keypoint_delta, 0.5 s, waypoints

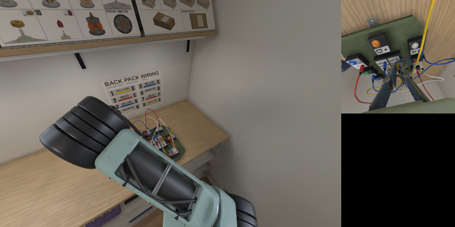R -190 588 401, 51 81 29, -50 0 87, 11. Head 2 42. Camera 683, 0 67 74, 100 0 0

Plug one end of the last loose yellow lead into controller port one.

R500505500495500509506500491 E500499
